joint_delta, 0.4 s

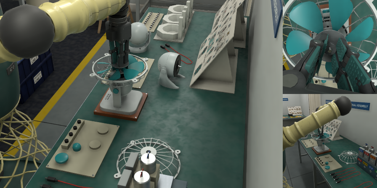R joints 119 23 75 111 114 78 22, 604 73 209, 0 -1 -100, 86 -50 0, 19. Torso joints 531. Base. Camera 858 -1042 844, -13 81 -57, 99 15 -1

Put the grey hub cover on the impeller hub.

R497500497502496496501491 B500500500
